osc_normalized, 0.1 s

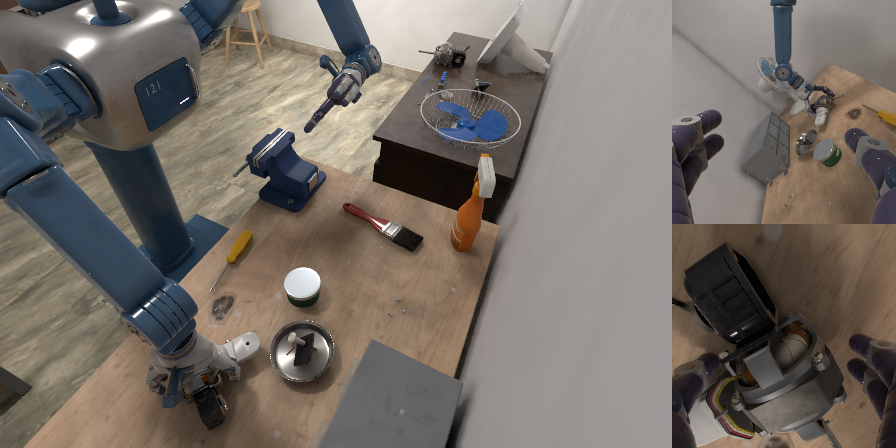R 568 -434 33, -3 -2 -100, -84 -55 4, 109, tips 0 -64 145, 12 62 146, -12 62 146. L 541 85 275, 8 -100 -3, -64 -3 -77, 104, tips 0 61 146, 12 -60 146, -12 -60 147. Camera 889 -551 726, -30 60 -74, 89 46 2

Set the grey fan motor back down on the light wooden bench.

[0.003, 0.000, 0.032, 0.000, 0.000, 0.000, -0.72, 0.000, 0.000, 0.000, 0.000, 0.000, 0.000, 0.000, 0.000, 0.000, 0.000, 0.000, 0.000, 0.000, 0.000, 0.000, -0.64, 0.000, 0.000, 0.000, 0.000, 0.000, 0.000, 0.000, 0.000, 0.000]
